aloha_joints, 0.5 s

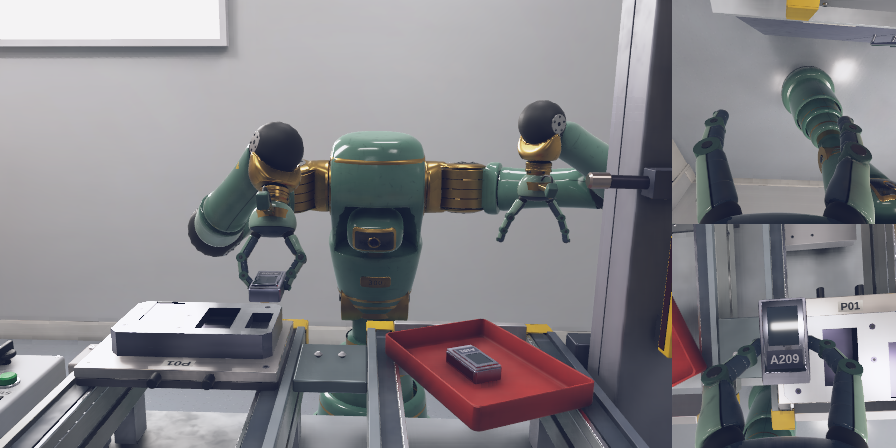R joints 85 24 -44 80 47 -103 125, 561 -134 1005, 50 1 -87, 0 -100 -1, 30, tips 0 -20 96, 0 21 97. L joints 101 68 -63 121 -72 115 -32, 320 236 1009, 0 0 -100, 0 -100 0, 83, tips 0 50 96, 0 -49 97. Torso joints 284. Camera 1227 -26 1215, -98 -4 -20, -5 100 0
[1.768, 1.186, -1.095, 2.115, -1.248, 2.011, -0.563, 1.00, 0.000, 0.050, 0.096, 0.000, -0.049, 0.097, 1.486, 0.417, -0.761, 1.398, 0.820, -1.806, 2.177, 0.36, 0.000, -0.020, 0.096, 0.000, 0.021, 0.097, 0.284]

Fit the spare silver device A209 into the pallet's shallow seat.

[1.762, 1.188, -1.098, 2.118, -1.254, 2.005, -0.565, 1.00, 0.000, 0.050, 0.096, 0.000, -0.049, 0.097, 1.435, 0.603, -0.690, 1.516, 0.908, -1.827, 2.107, 0.18, 0.000, 0.001, 0.087, 0.000, -0.009, 0.082, 0.286]
